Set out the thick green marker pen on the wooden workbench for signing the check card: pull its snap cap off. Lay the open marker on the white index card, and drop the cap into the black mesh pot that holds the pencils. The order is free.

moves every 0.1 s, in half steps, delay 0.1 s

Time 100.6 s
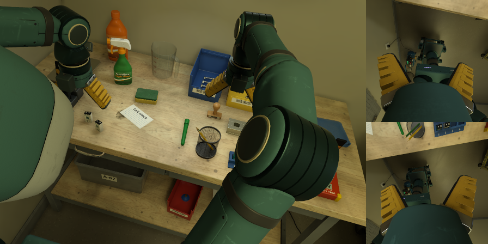C546 R547623384500600500596500473087e538571299 L450630382500600500597500474087e398564318

hold
L503502504
L507504507500500500497
L515508516502500500500
L524514524504498499500
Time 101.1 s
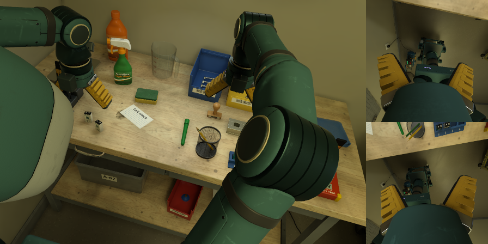C546 R547623384500600500596500473087e538571299 L451631383500600500597500474085e398564319

L534522533504498499496
L541528540504498499491
L548532545506498499500
L555536550508498497494
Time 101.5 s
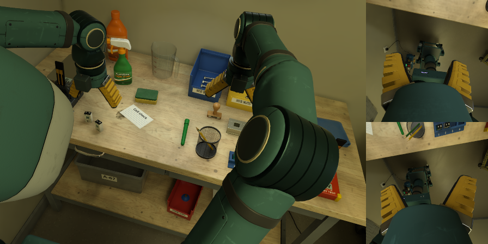C546 R547623384500600500596500473087e538571299 L458635390500600503597500476076e404565326

L562540553508498497500
L564544554508498499494
L564546552508498499500
L559550551510498498494
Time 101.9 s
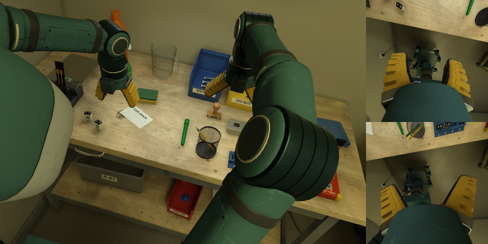C546 R547623384500600500596500473087e538571299 L471644400501600508597500477066e414569337

L559552549510498496500
L561552549508498497494
L563554548508498499500
L564558546508498499494
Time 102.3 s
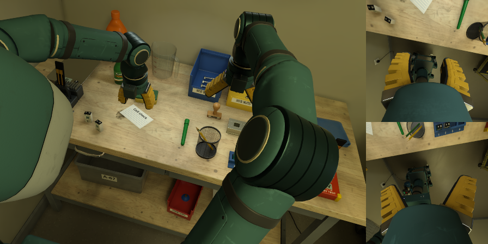C546 R547623384500600500596500473087e538571299 L483654411503599513598500478057e425576347

L564560542510498496500
L559562539510496496494
L559566537510498498500
L557564537508498499500
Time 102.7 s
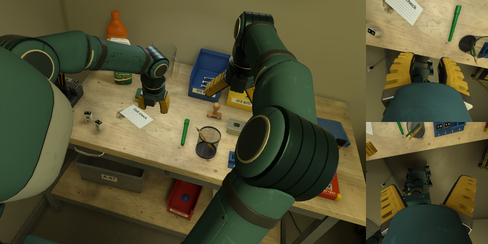C546 R547623384500600500596500473087e538571299 L496667419504598518598500481048e438586355

L557566535508498497500
L557570535508498497500
L556572531508498499500
L554570530508498499500
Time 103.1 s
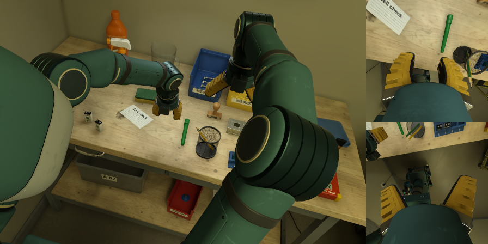C546 R547623384500600500596500473087e538571299 L508681426505597523598500482047e449598360

L547564525508498499500
L540558520
L533552513
L526548508
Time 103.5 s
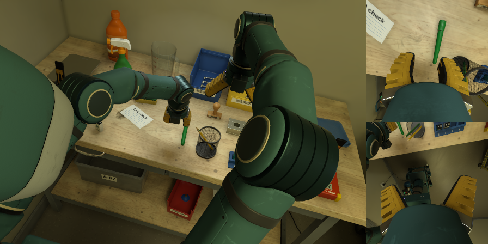C546 R547623384500600500596500473087e538571299 L517694431504596526599500483047e460612363

L519538505
L515524504
L509512503
hold
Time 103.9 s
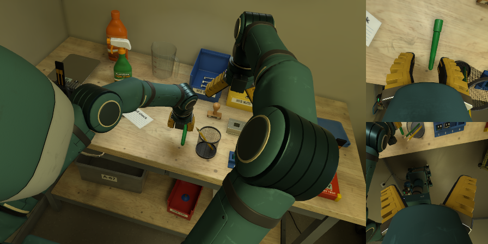C546 R547623384500600500596500473087e538571299 L521701432505596527599500483047e464620364

hold
hold
L502504502
L505508503500498500497
L509516503498498500500
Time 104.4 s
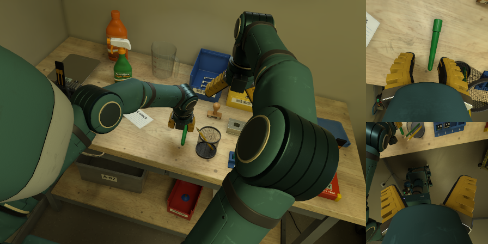C546 R547623384500600500596500473087e538571299 L522701432505596527599500483047e464621365

L511520502496500501495
L513526504494500499500
L513528504
L513528504496498501500
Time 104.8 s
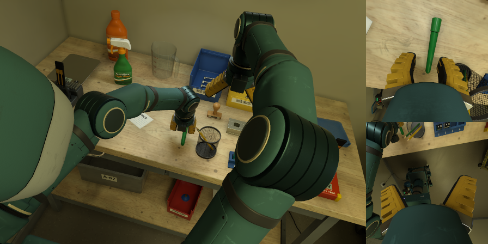C546 R547623384500600500596500473087e538571299 L524705432504597524599500484044e466627365

L511526504496498501496
L509526503496498501500
L504524501496500501500
L504518501
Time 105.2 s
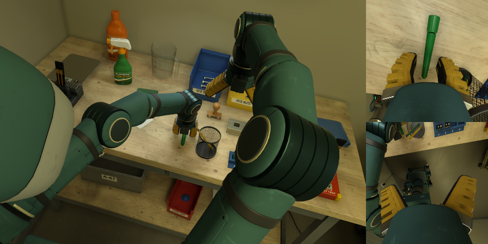C546 R547623384500600500596500473087e538571299 L526711433504598521599499485042e469636366

L502514502
L502508502
hold
hold
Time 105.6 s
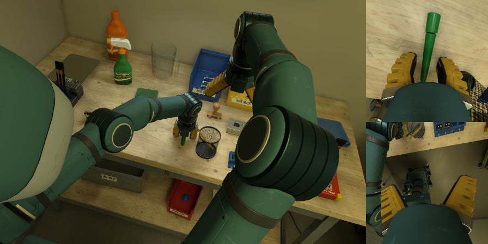C546 R547623384500600500596500473087e538571299 L526714433504598520599500485042e470640366

hold
L502504500500500500488
L502506500500500500478
L500506500
hold
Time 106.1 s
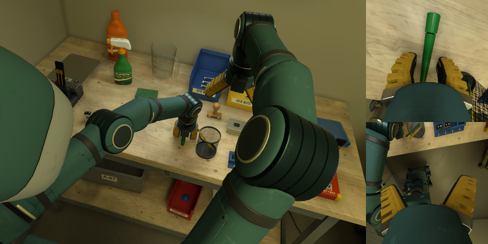C546 R547623384500600500596500473087e538571299 L527715433504598520599500485042e470641366

hold
hold
hold
L502502500500500500478
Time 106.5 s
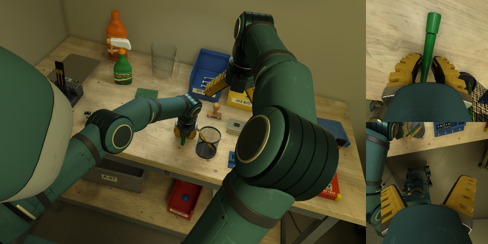C546 R547623384500600500596500473087e538571299 L526715433504598520599500485022e470641366

hold
hold
hold
hold
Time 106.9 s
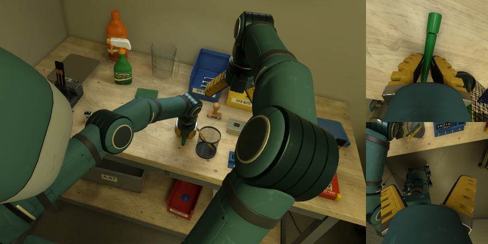C546 R547623383500600500596500473087e538571299 L527714433504598520599500485012e470641366

hold
hold
hold
L500500500
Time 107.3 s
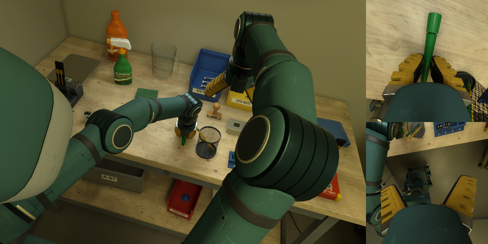C546 R547623383500600500596500473087e538571299 L527714433504598520599500484011e470641366

L498494500
L496484501
L494474501
L492470499
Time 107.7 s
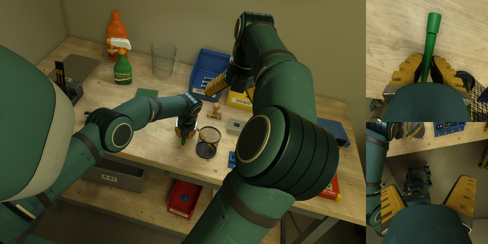C546 R547623384500600500596500473087e538571299 L526713433504598520599500485011e469639366

L488474498
L486476498
L483476497
L488480498
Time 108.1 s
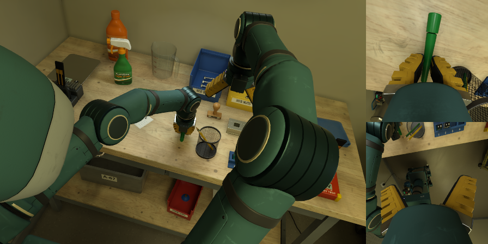C546 R547623384500600500596500473087e538571299 L524708433504598521599499485011e467632366

L492486499
L496494499
hold
hold
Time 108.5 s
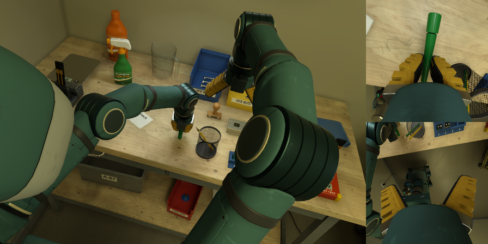C546 R547623384500600500596500473087e538571299 L522704433504598520599500485011e465628366

hold
R499504504500500502500 L498496500500500498500
R494510511501500506495 L494492499499500496500
R487516520502498512500 L487482496499500492500
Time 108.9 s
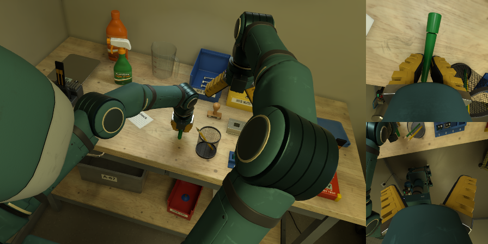C546 R547624384499600500596501473087e538571300 L522704433504598520599499485011e465627366

R482524527503498516488 L481476493498500490500
R478532536505498519500 L476468490498500488500
R475538543506498523482 L473466486496500487500
R471542547507498527500 L468460481495500483500
